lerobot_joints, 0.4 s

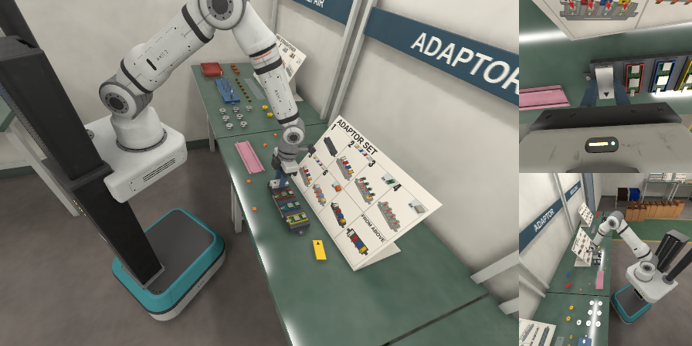R joints 61 45 108 -2 30 -24, 298 -442 850, -4 3 -100, -57 -82 0, 29. Torso joints 555. Base. Camera -263 -694 1480, 61 37 -70, 58 -81 7
{"j1.pos": 61.1, "j2.pos": 44.6, "j3.pos": 107.9, "j4.pos": -2.5, "j5.pos": 30.2, "j6.pos": -24.1, "grip.pos": 26, "t1.pos": 555.2, "forward.pos": 0.0, "left.pos": 0.0, "turn_left.pos": 0.0}

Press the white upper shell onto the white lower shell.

{"j1.pos": 60.5, "j2.pos": 45.5, "j3.pos": 105.8, "j4.pos": -4.3, "j5.pos": 33.9, "j6.pos": -22.0, "grip.pos": 0, "t1.pos": 555.3, "forward.pos": 0.1, "left.pos": 0.0, "turn_left.pos": 0.0}
